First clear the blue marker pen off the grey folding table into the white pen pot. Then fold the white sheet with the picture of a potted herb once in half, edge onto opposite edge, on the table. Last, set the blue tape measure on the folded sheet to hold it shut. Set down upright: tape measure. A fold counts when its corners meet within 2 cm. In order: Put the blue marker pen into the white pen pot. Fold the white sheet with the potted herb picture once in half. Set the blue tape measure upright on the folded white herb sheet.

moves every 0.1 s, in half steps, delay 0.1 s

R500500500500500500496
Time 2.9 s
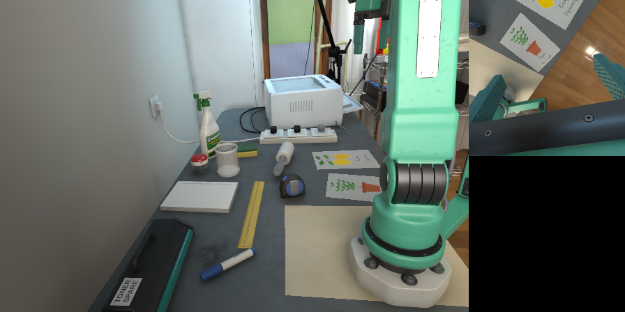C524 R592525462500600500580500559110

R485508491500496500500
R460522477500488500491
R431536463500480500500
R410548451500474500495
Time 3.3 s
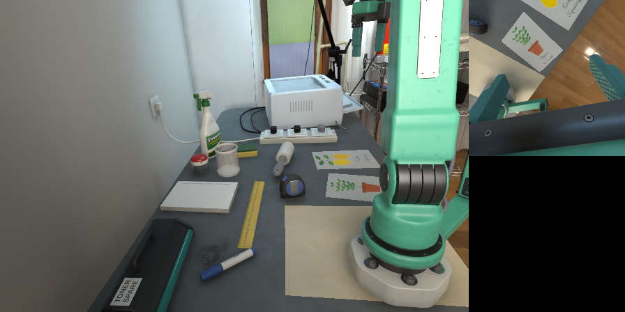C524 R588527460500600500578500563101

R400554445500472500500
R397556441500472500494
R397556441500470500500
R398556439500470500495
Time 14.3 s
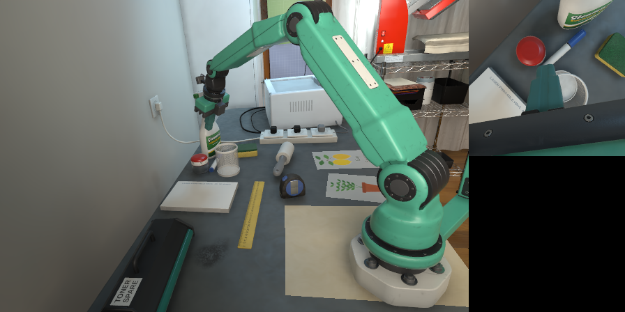C524 R468579482475592531565492576000

R487528494469490472500
R487528494471490473500
R489526495472490474500
R491522496475490477500
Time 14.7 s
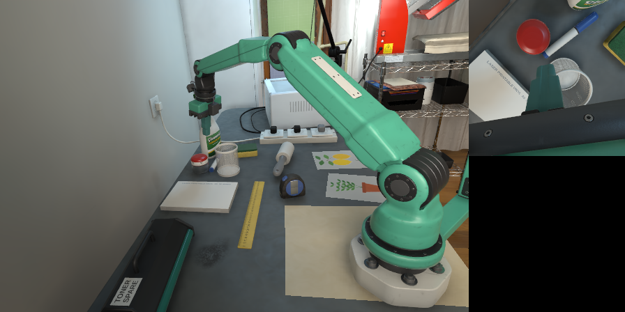C524 R466584481490599512559496580000

R493516497480492482500
R495510497485494489500
hold
hold
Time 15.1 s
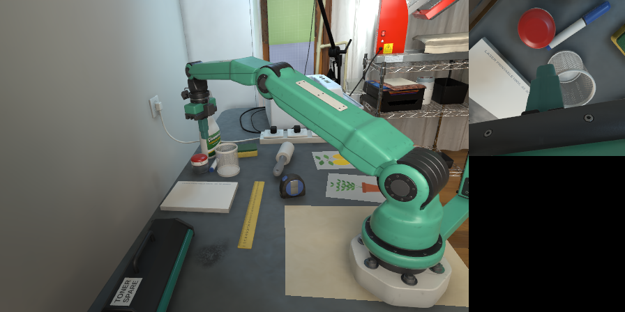C524 R464587481500600500555500583000

R500500500500500500500
hold
hold
R501512503500490500500
R505528504500478500500
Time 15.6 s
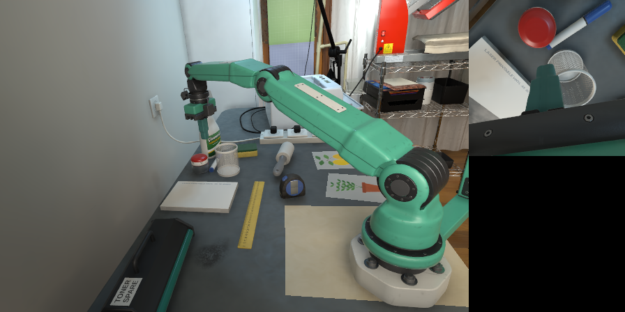C524 R464587481500600500555500584000

R506544505500468500500
R508550506500462500500
R507554508500460500500
R507558508500460500500
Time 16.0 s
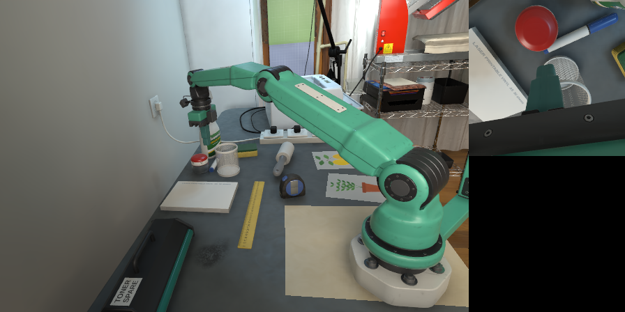C524 R465594482500600500538500593000

R506562507500470500500
R503562504500480500500
R502562501
R500560500
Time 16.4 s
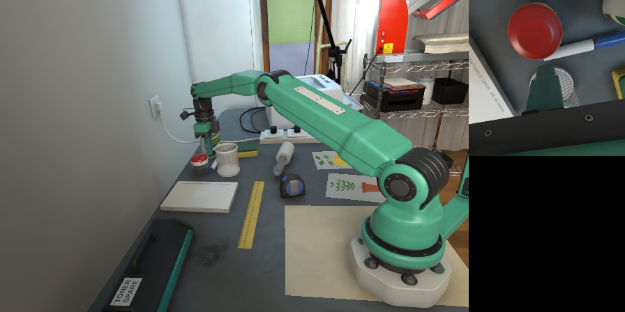C524 R466605483500600500521500598000

R500550500
R500540500
R500526500
hold
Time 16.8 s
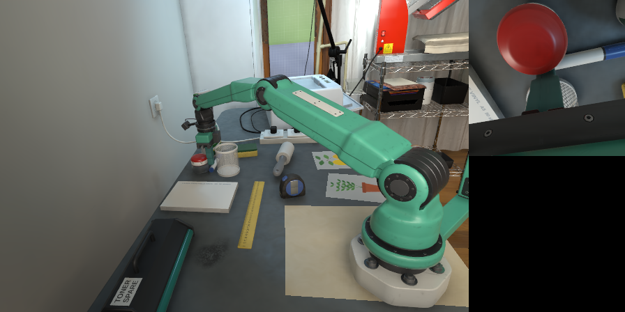C524 R466613483500600500521500598000

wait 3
R500500500
R500502500
R500504500
R500506500
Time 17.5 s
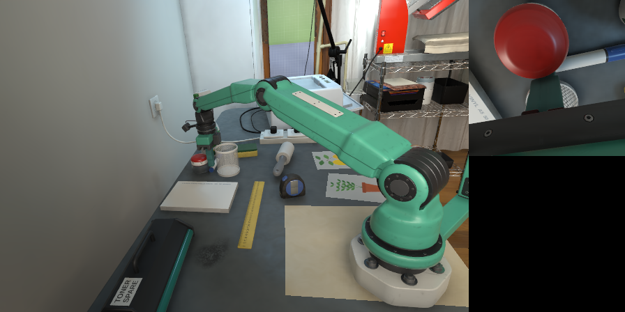C524 R466614483500600500521500598000

R500506500
R500506500
hold
hold
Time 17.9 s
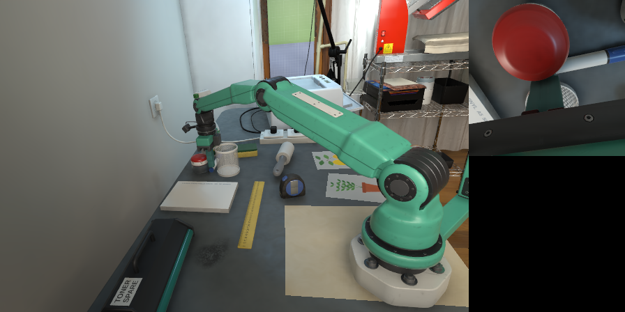C524 R466615483500600500521500598000

hold
R500502500
R500504500
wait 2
R500506500
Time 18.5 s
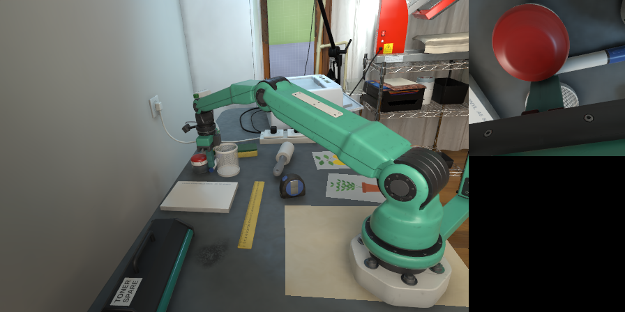C524 R466615483500600500521500598000

hold
hold
hold
R499506488500498500500
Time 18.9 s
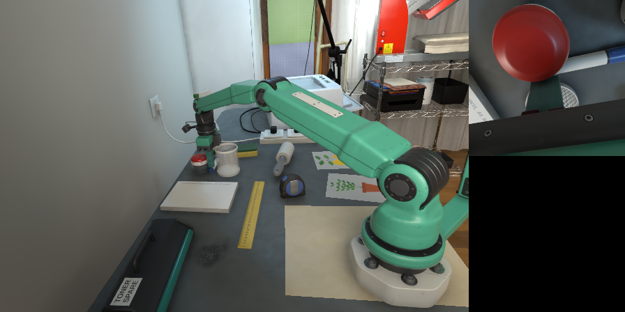C524 R466615483500600500521500598000

R496506471
R492504455
R490504447
R490506445
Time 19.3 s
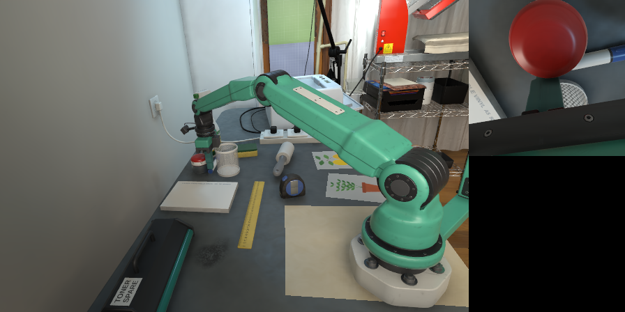C524 R465615478500600500520500598000

R490506447
R490506447
R490506447
R492506450
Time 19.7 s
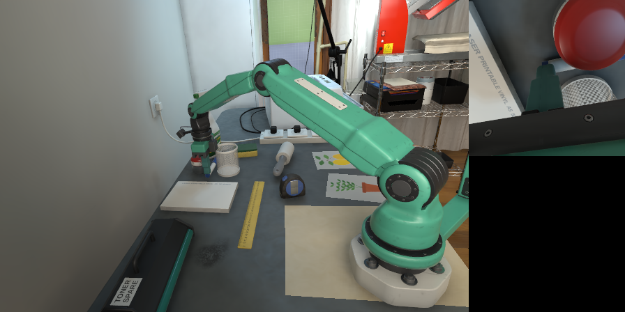C524 R463615469500600500520500598000

R493506457
R496506470
hold
hold
